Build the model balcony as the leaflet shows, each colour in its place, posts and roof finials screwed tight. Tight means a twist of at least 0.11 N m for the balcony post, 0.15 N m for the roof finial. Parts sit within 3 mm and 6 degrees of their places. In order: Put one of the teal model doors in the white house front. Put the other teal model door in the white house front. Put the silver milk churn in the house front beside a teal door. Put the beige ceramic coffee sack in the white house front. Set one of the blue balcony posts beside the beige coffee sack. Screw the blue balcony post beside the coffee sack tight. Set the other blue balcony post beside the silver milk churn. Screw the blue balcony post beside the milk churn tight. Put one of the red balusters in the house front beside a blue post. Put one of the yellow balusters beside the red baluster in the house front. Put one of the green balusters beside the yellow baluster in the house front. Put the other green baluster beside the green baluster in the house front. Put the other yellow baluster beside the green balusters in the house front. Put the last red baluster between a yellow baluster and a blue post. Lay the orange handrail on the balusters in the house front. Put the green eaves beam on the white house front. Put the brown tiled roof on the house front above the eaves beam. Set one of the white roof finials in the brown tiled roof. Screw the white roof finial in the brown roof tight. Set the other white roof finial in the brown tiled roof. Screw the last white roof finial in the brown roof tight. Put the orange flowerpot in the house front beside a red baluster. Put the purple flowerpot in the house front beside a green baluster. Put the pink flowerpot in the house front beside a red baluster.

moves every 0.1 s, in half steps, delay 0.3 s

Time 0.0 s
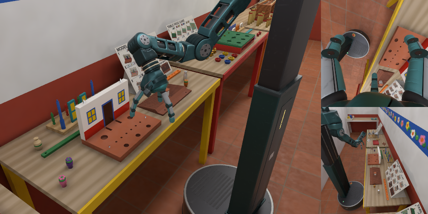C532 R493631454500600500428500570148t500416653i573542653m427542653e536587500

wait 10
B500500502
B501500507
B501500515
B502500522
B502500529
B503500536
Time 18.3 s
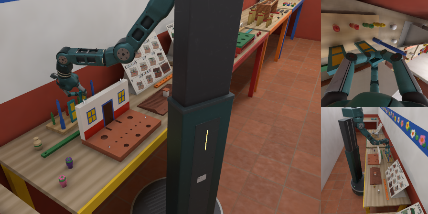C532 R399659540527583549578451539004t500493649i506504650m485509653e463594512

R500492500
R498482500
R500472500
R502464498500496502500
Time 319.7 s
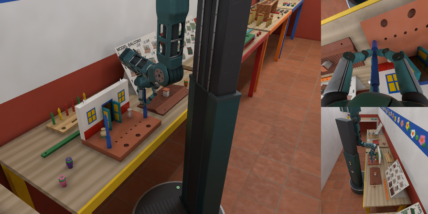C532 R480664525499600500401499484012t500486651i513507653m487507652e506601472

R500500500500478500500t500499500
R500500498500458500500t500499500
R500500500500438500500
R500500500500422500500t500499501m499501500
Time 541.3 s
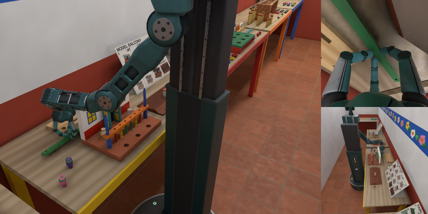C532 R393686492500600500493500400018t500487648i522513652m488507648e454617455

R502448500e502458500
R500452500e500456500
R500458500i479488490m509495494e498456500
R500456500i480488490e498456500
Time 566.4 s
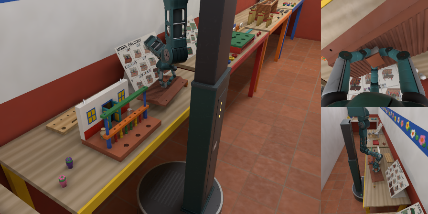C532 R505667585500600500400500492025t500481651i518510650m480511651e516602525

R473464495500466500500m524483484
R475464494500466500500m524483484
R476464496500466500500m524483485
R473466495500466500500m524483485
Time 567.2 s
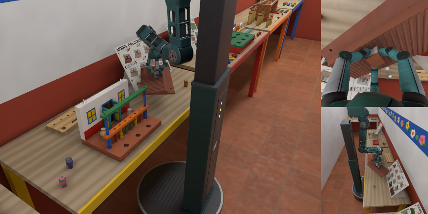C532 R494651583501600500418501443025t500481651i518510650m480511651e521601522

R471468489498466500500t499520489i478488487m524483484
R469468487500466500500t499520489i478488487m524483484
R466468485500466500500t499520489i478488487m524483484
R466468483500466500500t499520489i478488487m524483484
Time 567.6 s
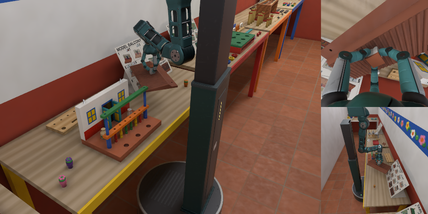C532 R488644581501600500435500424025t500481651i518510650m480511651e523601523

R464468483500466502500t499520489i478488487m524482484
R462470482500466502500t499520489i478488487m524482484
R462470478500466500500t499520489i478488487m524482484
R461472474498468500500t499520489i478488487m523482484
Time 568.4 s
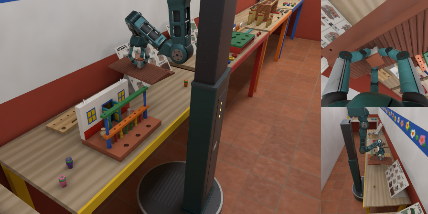C532 R472631573501600500481500402025t500481651i517510650m480511651e522602528

R466482459498466500500t499521489i479489488m524482484
R468486457500466500500t499521489i479489488m524482484
R468490457500466500500t499521489i479489488m524482484
R471492455498466500500t499521489i479489488m524482484
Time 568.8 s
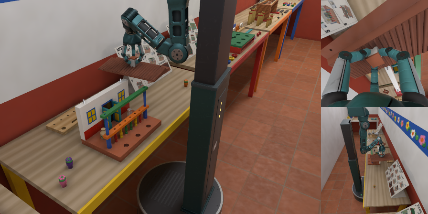C532 R464627565500600501507500400025t500481651i517510650m480511651e521602531

R475492452498466502500t499521489i479489488m524482484
R477494452500466502500t499521489i479489488m524481484
R481496452500466500500t499521489i480489488m524481484
R483496449498466500500t499521488i480489488m524481483
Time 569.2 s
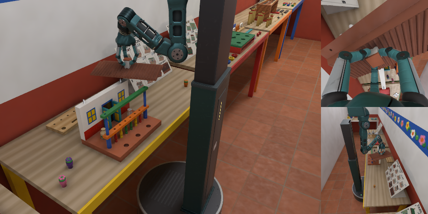C532 R457625555500600501533501406024t500481651i517510650m480511651e519602533

R483496447498466500500t499521488i480489488m524481483
R485496449500468500500t499521488i480489488m524481483
R487498449500466500500t499521488i480489488m524481483
R489500449498466500500t499521488i480490488m524481483
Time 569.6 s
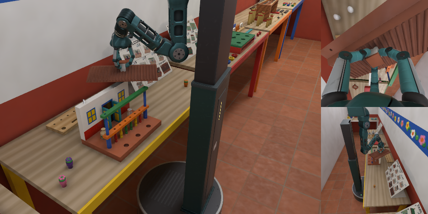C532 R453624545500600501556501417024t500481651i517510650m480511651e519602534

R493500448498466500500t499521488i480490488m524481483
R495498450498466500500t499521489i480490489m524481484
R495498452500466500500t499521489i480490489m524481484
R495500452500466500500t499521488i480490489m524481483
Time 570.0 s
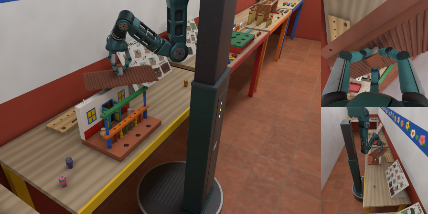C532 R450624533500600501575501434024t500481651i517510650m480511651e517603535

R495500450498466500500t499521488i480490489m524481483
R497498450498466500500t499521488i481490489m524481483
R497498452498468500500t499521488i481490489m524480483
R497500454500470500500t499521488i481490489m524480483
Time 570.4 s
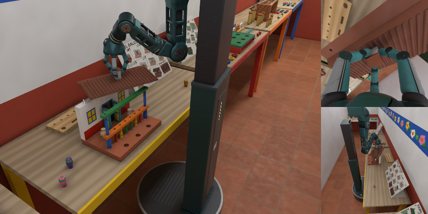C532 R449625522500600502590501456024t500481651i517510650m480511651e517603536

R500500458500472500500t499521488i481490489m524480483
R500500464498476500500t499521488i481490489m524480483
R499500472498482500500t499521488i481490489m524480482
R500500478500486500500t499521488i481490489m524480482
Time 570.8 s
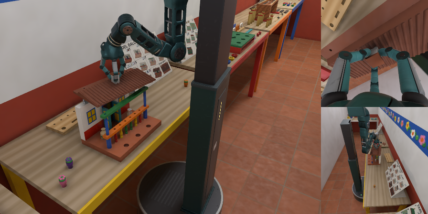C532 R449625512500600502598501479024t500481651i517510650m480511651e515603536

R498500484500490500500t499521488i481490489m524480482
R499500490498494500500t499521489i481491490m524480483
Rt499521488i481491490m524480483
Rt499521488i481491490m524480483
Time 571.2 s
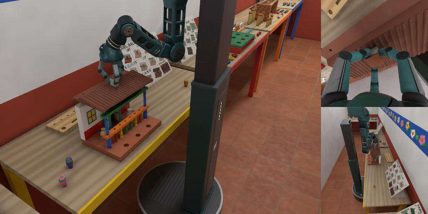C532 R449625506499600501600501492024t500481651i517510650m480511651e513603535

R502498502500500500500t499521488i481491490m524480483
Rt499521488i482491490m524480483
Rt499521488i482491490m524480483
Rt499521488i482491490m524480483
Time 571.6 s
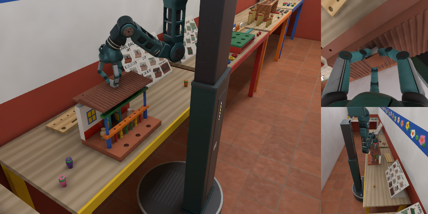C532 R448626505499600500600501494024t500481651i517510650m480511651e513603535

R500504502t499521488i482491490m524479482
R498508502t499521488i482491490m524479482
R498510504502498500500t499522488i482491490m524479482
R498508502t499522488i482491490m524479482
Rt499522488i482491490m524479482
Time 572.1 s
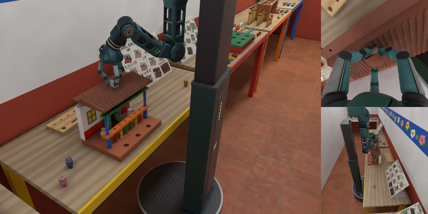C532 R448626505500600501600500494024t500481651i517510650m480511651e514603535

Rt499522488i482491490m524479482
R500498500t499522488i482491490m524479482
Rt499522488i482491490m524479482
Rt499522488i482491490m524479482
Rt499522488i482491490m524479482
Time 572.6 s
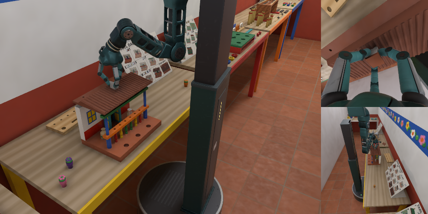C532 R448628506500600501600500495024t500481651i517510650m480511651e514603536

R500500500t499522488i483491490m524479482
R502502500t499522488i483491491m524479482
R502502502t499522488i483491491m524479482
R500502502t499522488i483492491m524479483
Rt499522488i483492491m524479483
R500502502t499522488i483492491m524479483
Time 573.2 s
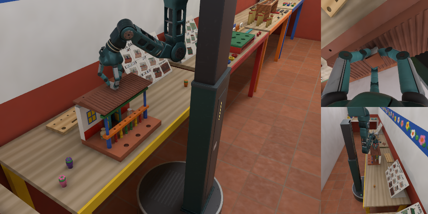C532 R448629506499600501600501495024t500481651i517510650m480511651e515603536

Rt499522488i483492491m524479483
R500502502t499522488i483492491m524479482
R500504502t499522488i483492491m524479483
R500506502t499522488i483492491m524478482
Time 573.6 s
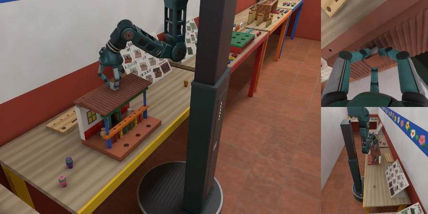C532 R448629506499600501600501495024t500481651i517510650m480511651e515603536

R500506502t499522488i483492491m524478482
R500506502t499522488i484492491m524478482
R502506500t499522487i484492491m523479483
R502506500t499522488i484492492m523479483
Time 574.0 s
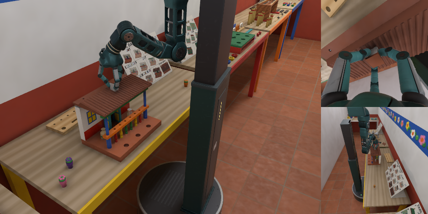C532 R448631506500600501600501495024t500481651i517510650m480511651e515603536

R500506500t499522488i484492492m523478483
R500504500t499522488i484493492m523478483
R500502500t498522488i484493492m523478483
R500500500t498522488i484493492m523478483
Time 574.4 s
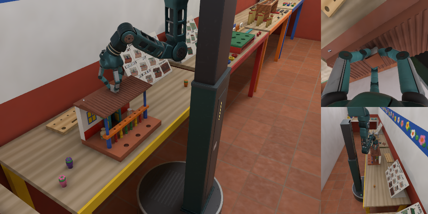C532 R448632506500600501600501495024t500481651i517510650m480511651e516603537

R500500500t498521488i484493492m523478483
R500502500t498521488i484493492m523478483
R500498500t498522488i484493492m523478483
Rt498522488i485493492m523478483
Rt498522488i485493492m523478483
Rt498522488i485493492m522478483
Rt498522488i485493492m522478483
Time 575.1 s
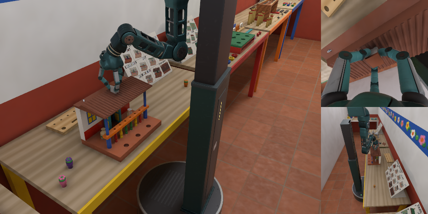C532 R448633506499600501600501495024t500481651i517510650m480511651e516603537

Rt498522488i485493492m523478483
Rt498522488i485493492m523478483
Rt498522488i485493492m523478483
R500502500t499517491i489495494m518483488
Rt500506497i496498498m506494497
Rt500499500i501500500m500500501
Rt500499500m499501500
Rt500499500i502501500m499501500
Rt500498500i502501500m499501499
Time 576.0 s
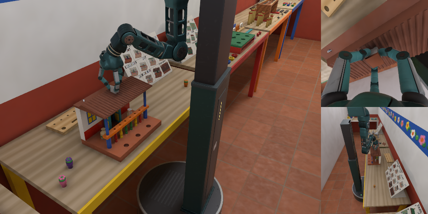C532 R448633506499600501600501495025t500480651i517510650m480512651e517602537

Rt500493500i506503500m495503500
Rt500485501i511506502m488507501
Rt500488501i510506502m490506501
Rm495503501
Ri504502500
Ri502501500
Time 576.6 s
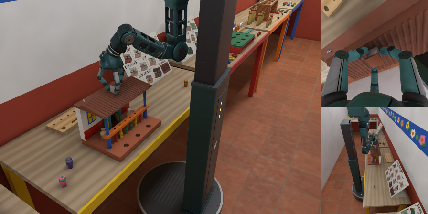C532 R448633506499600501600501495041t500471652i523514651m474515651e517603537

hold
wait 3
R500490500
R500480500
R500466500
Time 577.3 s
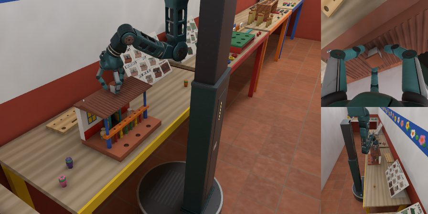C532 R448633506499600501600501495055t500464652i531518652m468518652e517603537

R498456502500502500500
R493450513498512500500
R491452527496524498500
R487470550496530498500
